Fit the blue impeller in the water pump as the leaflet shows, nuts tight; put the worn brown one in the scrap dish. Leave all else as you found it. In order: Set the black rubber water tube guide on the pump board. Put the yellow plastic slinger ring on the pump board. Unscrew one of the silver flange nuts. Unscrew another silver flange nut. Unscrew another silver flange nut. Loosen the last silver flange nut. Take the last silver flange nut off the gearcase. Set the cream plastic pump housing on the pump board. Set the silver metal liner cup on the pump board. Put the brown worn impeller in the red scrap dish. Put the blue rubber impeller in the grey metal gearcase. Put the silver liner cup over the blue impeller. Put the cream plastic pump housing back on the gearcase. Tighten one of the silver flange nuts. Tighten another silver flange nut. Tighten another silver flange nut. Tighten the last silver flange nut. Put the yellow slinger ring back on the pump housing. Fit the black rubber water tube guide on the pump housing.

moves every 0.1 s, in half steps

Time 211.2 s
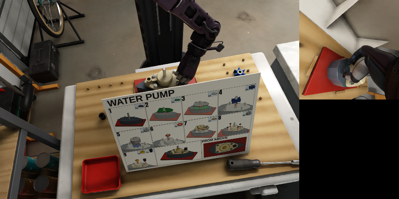C562 R513665355464593510474500403001t514525591i516542591m505536563r492534556l482533550e489575375

Rt500506500
Rt500506500
Rt500506500
Rt500505500
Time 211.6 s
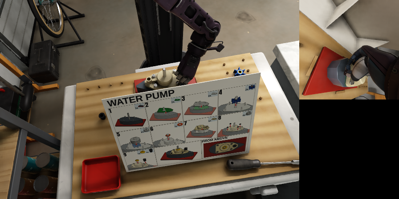C562 R513665355464593510474500403000t514532591i516542591m505536563r492534556l482533550e489575375

Rt500505500
Rt501502498i501498498m500500499r500500499l501500499
Rt501502498i501497498m500500498r500500498l501500498
Rt501502498m500500497r500500497
Ri500497499m500500497l500500498
R502498500m500500497r500500498l500500498
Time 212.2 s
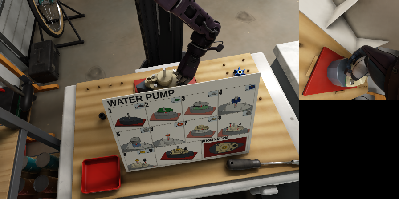C562 R513665355464593510474500403000t515533591i516542591m505537560r492534553l482533548e489575375

R503498486r500501498
R504498468m500500498l500501499
R497498456l500501499
R489498459r500500499
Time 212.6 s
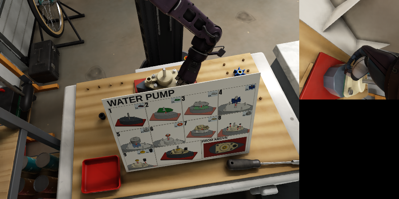C562 R513665349464593510474500403000t515533591i516542591m505537557r492535552l482534547e488576375

R476498478
R470498498i500498499
R475498516
R488498523
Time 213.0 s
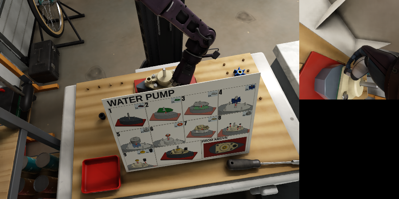C562 R509665348464593509474500403000t516534590i516543592m505537557r492534551l482534546e484575374

R494500527t499501499
R496502528t499503497i501496497
R496500528t498501499i501497498m500500498r500501498l500500498e508494503
R496502530t499503498i502494497
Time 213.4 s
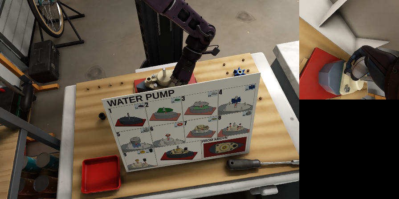C562 R509665351464593509474500403000t515534589i517543591m505537556r492535550l482534545e484574374

R500500528i501495498m500500498
R506500522t500504498m500501498r500501498l500501499
R520500501l500501499
R531502482t500505498i499495497m500501498l500501499
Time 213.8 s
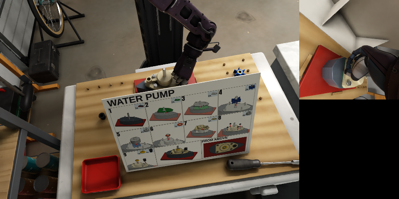C562 R511665353464593509474500403000t515534589i517542591m505537554r492536548l482535544e486574375

R523500462r500500499
R505500456
R480498469t501503499i501497498l500500499
R467498494i501497499m500500501r500500501l501500501
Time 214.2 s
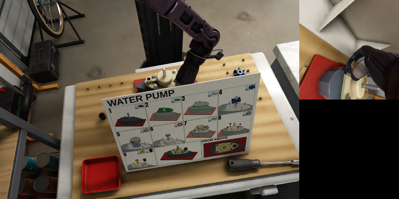C562 R510665346464593510474500403000t514534590i516542591m505538553r492536547l481535543e486576374

R473498516t501502499i501498499m500499502r500499502l501499502
R490498523i500498499m500499503
R498498526t499502499i500497498m500499503r500499502l500499502e504492504
R498500526t499501500i500498499m500500502e506492504
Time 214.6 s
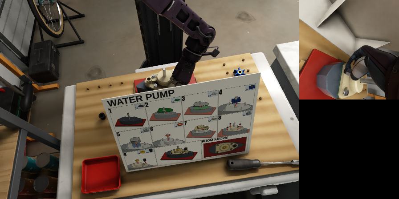C562 R509665350464593509474500403000t516534589i516543591m505537556r492535550l482534545e484575374

R496500526
R496500526t499503499i501496498
R498500526t500504498i501494497m500500499r500501499l500500499
R504500522m500500498r500501498l500501498
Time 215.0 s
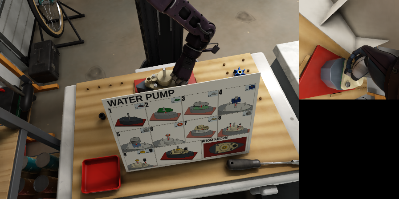C562 R509665354464593509474500403000t515534590i518542591m505537556r492535550l482534545e485574374

R518500503
R531502484t500505498m500500498r499501498
R525500462m500501498l500501499
R505500456
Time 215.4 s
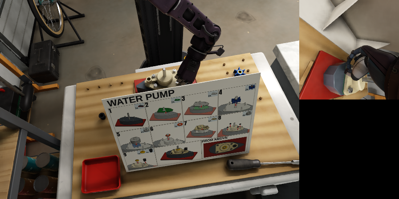C562 R513665349463593510474500403000t514534590i518542591m505537554r491536548l481535543e487576374

R482498469t500502499i498498499l501500500
R467500494m500500502r500499501l501499501
R473498514t501501499m500499503r500499502l501499502
R488498523e494488502
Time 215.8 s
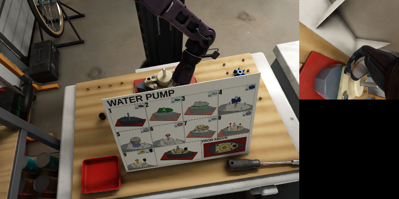C562 R508665348464593509474500403000t516534590i516543592m505537555r491535549l482534545e483575374

R496498526t500502499i501497498r500499502l500499502e504490504
R498500528t499501499m500501500r501500500l501500500
R498500526t499502499m500500501
R498500526t499504498i501495497m500500499r500501499l500500499
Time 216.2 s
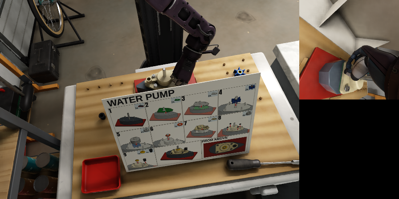C562 R509665352464593509474500403000t515534589i517543591m505537556r492535550l482534545e484574374

R500500524m500500498r499501498l500501499
R504500522l500500499
R519500515i499495498m500500498l500501498
R529500512m500501498r500500499
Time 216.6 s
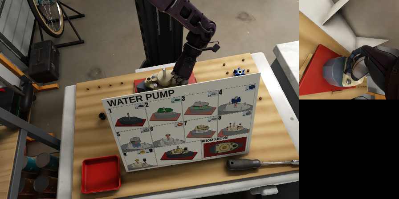C562 R511665355464593509474500403000t514534589i517542591m505537554r491536548l482535543e486574375

R527500508
R516500505
Rt501502500i501498499m500500501
Rm500499502r500500501l501499502
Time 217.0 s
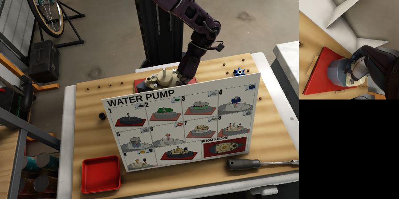C562 R513665355464593510474500403000t514534590i516542592m505538553r491536547l482535543e489575375

Rt501501500m500499503r500499502
Rm500499503
Ri500498498r500499502l500500502
R504490502t500502499l500500501
R506476502m500500501
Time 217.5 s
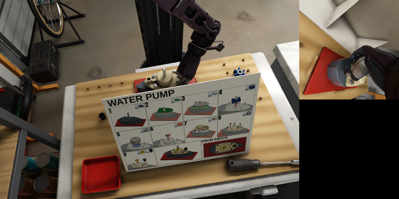C562 R514665355464593510474500403000t515533590i517542591m505537556r491535550l482534546e489575375

R508472501
R504480504
hold
R500498502t500501499i500499499
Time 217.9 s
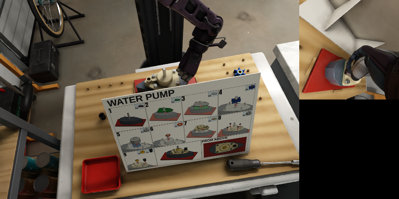C562 R514661355464593510474500403000t514533590i517542591m505537557r491535550l482534546e488572376

hold
hold
Rt500498503i499503505m500499504
Rt500489510i499518513m499500518r500500501l500500501
Rt495470515i499534515m499521541r500500502
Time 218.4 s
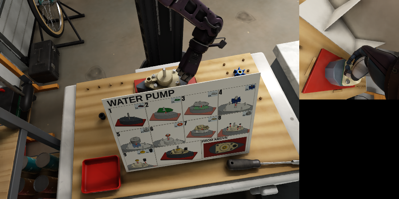C562 R514661355464593510474500403003t514528596i515552601m505535567r492535551l482534546e488572376

Rt498464512i503541508m499543544l501499502
Rt499467504i504528501m501551530r500500502l501499503
Rt501482499i504513498
Rt501491498i502505499m501518500r500500502l500499502
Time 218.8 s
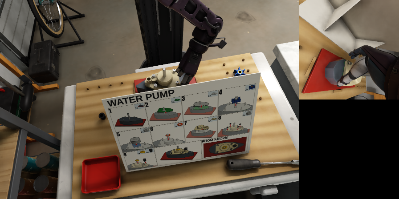C562 R514661355464593510474500403080t512492604i519587605m505585606r492535553l482533549e488572376

Ri501503499m500507499
R500496502500498500500t500505500i501496500m500497499r500499502l500500501
R490486503502486494500t500505501i501495501m500496500
R476476504501476486500t500507501i500495500m500495500e442464502
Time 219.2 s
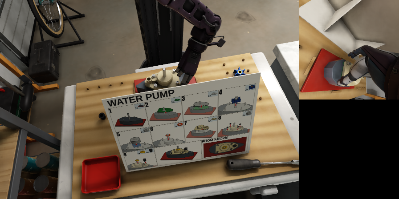C562 R513660355465593508479501402076t513495604i520581607m505585605r492534555l482533550e486571376

R468468504503468482500t500504500i500500499m500495500e420458506
R466466504503466480500i500503498
R468468504503466480500i500503498e394478508
R468468504503468480500t500506501i500505499m500498500e380494509
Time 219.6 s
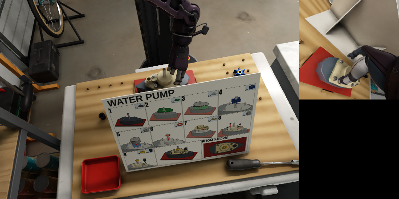C562 R507654355477597503502504400069t513498604i519579607m505581605r492534555l482533550e469564377

R468468504503468482500t500518501i500498500m500492500r500501498l500500498e372512511
R468466504501468482500t500499500i500503498m500499500r500501500l501500500e367526518
R468466502501466480500t500495499m500501500r500500501l500500501e368530530
R468468502503466480500t500490499i501501498m500504500l500500501e373538539
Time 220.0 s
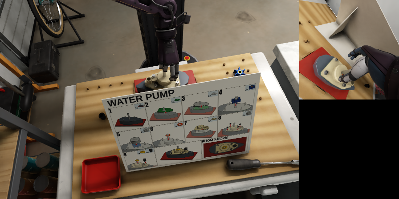C562 R501647355490599500525503403066t513501605i519581606m505579605r492534555l482533550e444568380

R468470502503466480500e377546547
R470470502501470482500e395552548
R482480501501480488500e430536535
R494490502
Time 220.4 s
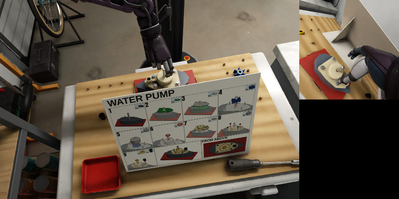C562 R496643356500600500541500409068t513499604i520580605m505580605r492534556l482533550e424576389

hold
hold
hold
R500534502e495526492
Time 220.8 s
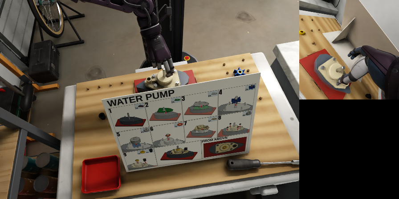C562 R497643356500600500541500409068t513499604i520580605m505580605r492534556l482533550e424576389

R500564502e499556484
R500582500e501570482
R500574500498500500500e499566488
R500560502e496556494
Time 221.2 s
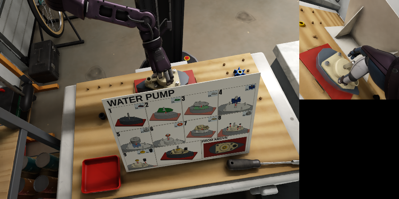C562 R496658356499600500541501409068t513499604i520580605m505580605r492534556l482533550e424587386

R500544502e500544496
R502524502e500526498
hold
hold
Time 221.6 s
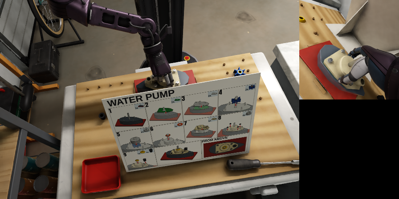C562 R496662356500600500541500409068t513499604i520580605m505580605r492534556l482533550e424593385

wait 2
Rt500511500i500493500m500489500
hold
Rt500506500i500493500m500494500
Rt500498500i500494500
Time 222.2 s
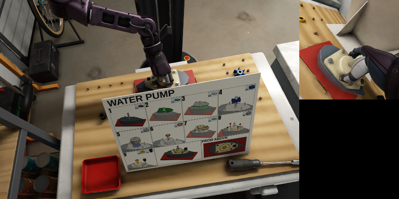C562 R496662356500600500541500409056t513504604i520573605m505573605r492534556l482533550e424593385

Rt501514500i499493501m500493499r500500499l500500499
Rt502530495i499487499m500485497r500500497l501500498
Rt503542489i498482498m500480495
Rl501500498
R500498502t503540489i498479497m499478495r500500498l501500498
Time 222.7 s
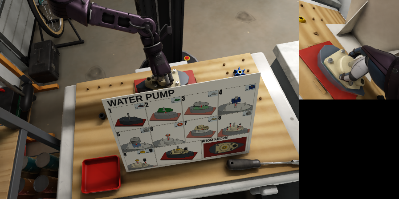C562 R496662356500600500541500409052t513507605i520572605m505572605r492534553l483533548e424593385

R500494504r500500498
R500490504t502535492i498482498m500481496r500500498l500500498
R500488504t501528495i498486499m500485497r500500498l500500498
R500486504t500520497i499490499m501489498r500500498
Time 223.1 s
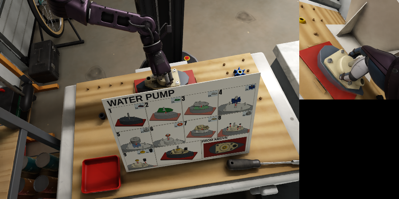C562 R496661356500600500541500409052t513507605i520572605m505572606r492533551l482533546e423593386

R502486504t499514499i499492500m500491499r500500498l500500498
R502484502t499510499i499494500m500493499r500500498
R502482500t499511499i499493500m500491499r500501498l500501499
R500482500t500521497i499489499m500487497
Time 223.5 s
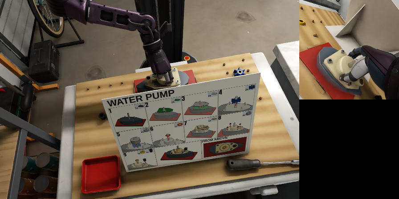C562 R496658356500600500541500409054t513506604i520572605m505572606r492534548l482533544e423592386

R500490502t502534493i499483498m500482496
R500498502500502500500t503540489i498480497m500479494r500501500l500501500
Rt503541489i498480497m499478494r499501499l500501499
Ri498480497
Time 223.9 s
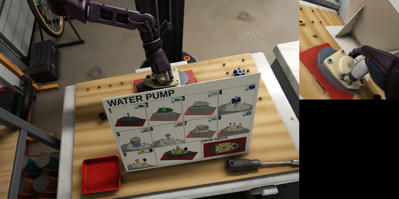C562 R496658356500600500541500409052t513507605i521571605m505572605r492535548l482535543e423592386

R502494502t502538490i498481497m499479495r500501499
R502472502t502532493i498484498m500483496r500501499
R500446500t501525496i498488499m501486497
R500428502t500519498i499491499m501490498
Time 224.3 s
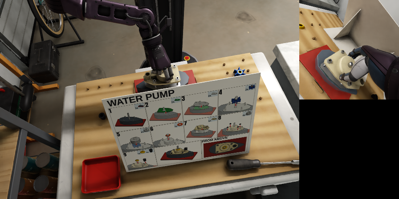C562 R496651355500600500540500409052t513507605i520571605m505572605r492536547l482535543e422590387

R500426502t500515499i499493500m500492499
R502432502t500513499i499494500
R500442502t500516499i499493500m500491499e491474513
R490456499t501527496i499487499m500486497r500500501l500500501
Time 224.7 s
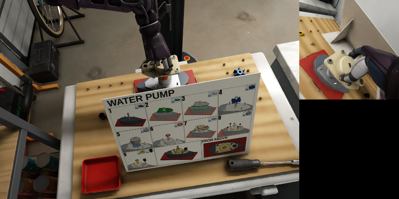C562 R496639356500600500541500409053t512506604i520571605m505572605r492536547l482535543e420585389

R472470496t503540490i498481497m500479495
R441488490t503541488i498480497m500479494
R413506486t504541488m500479494r500500499
R399524483i498480497l500500499
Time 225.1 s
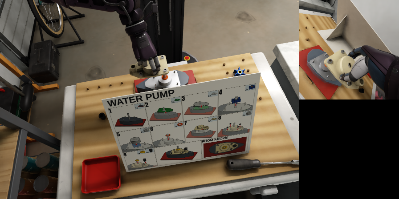C562 R483638353500600500541500409052t512507604i521571605m505572605r492536548l482535544e412588397

R397536484t503538490i498481497m499480495
R402546483t502530494i498485499m500484497r500501499
R404550481t502522497i498490499m500488498
R404554481t501516499i498493500m500491499
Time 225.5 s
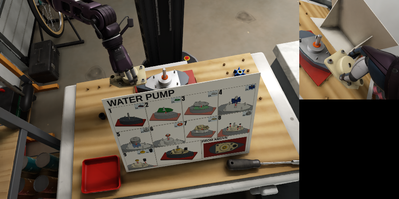C562 R464647350500600500541500409052t512506605i520571605m505572606r492536546l481535543e402598411

R406556481t501512499i499494500m500493499
R410564483t501510500i499496500m500494499
R418570482t501515499i499493500m500492499r500500501
R433580485t502527496i499488499m500486497r500499502l501500501
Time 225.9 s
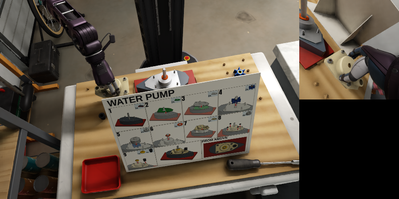C562 R447660346500600500541500409053t513506605i520571605m505572606r492536547l481535543e399602420

R449584488t503540490i498481497m500480495
R471574494t503542488i498480496m500479494r499500500
R490558497i498480497
R500540500m500479494r500501499l500500499
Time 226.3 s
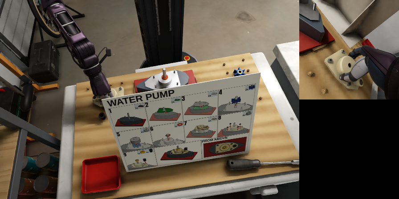C562 R441674345500600500541500409052t513507605i520571605m505572605r491536548l482535544e399602418

R504526502t502536491i499482498m500481495
Rt501528495i499486499m500485497
Rt500521497i499490499m500489498r500500499
Rt499515499i499493500m501491499
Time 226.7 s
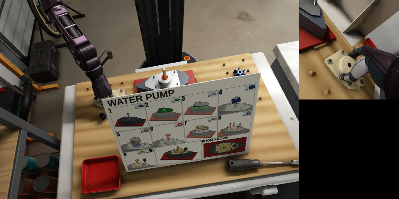C562 R441676345500600500541500409052t513506605i520571605m505572605r492536547l482535543e400602416

Rt499512499i499494500m501493499
Rt500510500i499495500m501494499
Rt501519498i499492499m500490498r500500501l500500501
Rt502532494i498486498m499484496
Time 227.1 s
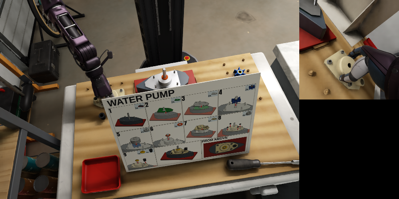C562 R441676345500600500541500409053t512505604i520571605m506572605r492536547l482535543e400602416

R504500500t504542489i498481497m499479495
Rt504542488i498481497
Rm500479495
Rr500500499l500500499
Rt503535492i498483498m500482496
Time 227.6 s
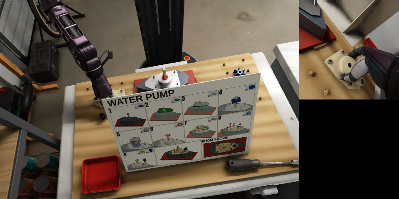C562 R442676345500600500540500409051t512507605i520571605m505572605r492536548l481535543e400602416

Rt502526496i499488499m501486498
Rt501514499i499494500m500493499
Rt500501500i500499500m500499500r500500501l500500501
Rt500498500i500502500m499502500
